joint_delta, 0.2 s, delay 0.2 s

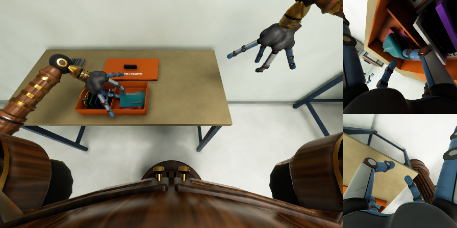R joints 71 98 -85 107 99 -92 -129, 625 -433 1088, 0 0 -100, -97 26 0, 48, tips 0 -33 179, 146 0 158, 0 34 179, -146 0 157. L joints 82 65 -89 112 102 -80 -62, 563 297 927, 0 -65 -76, 0 76 -65, 30, tips 0 25 179, 146 0 158, 0 -25 179, -146 0 157. Torso joints 304. Base. Head 0 61. Camera 101 0 1530, 48 0 -88, 0 -100 0

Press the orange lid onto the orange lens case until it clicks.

R500500500500500500500501t500500500i501500500m500500500r499500500 L513516521482523472476499t500500500i500500500m500500500r500500500 B500500500
